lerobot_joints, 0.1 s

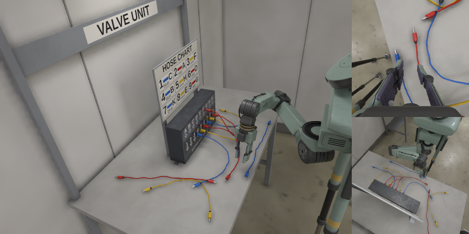R joints 59 93 -56 137 116 -98 8, 519 82 84, 6 19 -98, 97 -26 1, 34. Torso joints 589. Base. Camera 267 990 934, 46 -70 -54, -87 -48 -11
{"j1.pos": 59.2, "j2.pos": 93.4, "j3.pos": -56.4, "j4.pos": 136.7, "j5.pos": 115.6, "j6.pos": -98.3, "j7.pos": 7.7, "grip.pos": 28, "t1.pos": 589.2, "forward.pos": 0.0, "left.pos": 0.0, "turn_left.pos": 0.0}

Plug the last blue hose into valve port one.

{"j1.pos": 57.5, "j2.pos": 91.3, "j3.pos": -56.7, "j4.pos": 140.9, "j5.pos": 116.6, "j6.pos": -97.7, "j7.pos": 4.5, "grip.pos": 28, "t1.pos": 589.5, "forward.pos": 0.0, "left.pos": 0.0, "turn_left.pos": 0.0}
